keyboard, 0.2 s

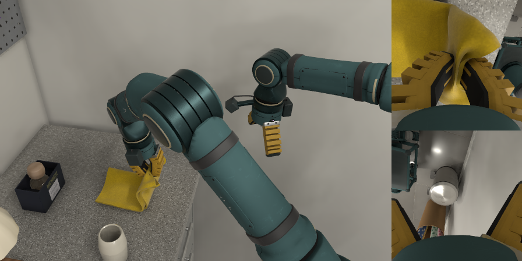R 164 615 752, 0 100 0, -21 -1 98, 87. L -116 695 727, 20 98 2, 96 -19 -20, 8. Camera 782, 0 62 79, 100 0 0

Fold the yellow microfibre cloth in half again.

L> a29 f1 w6 k1 l8 x1
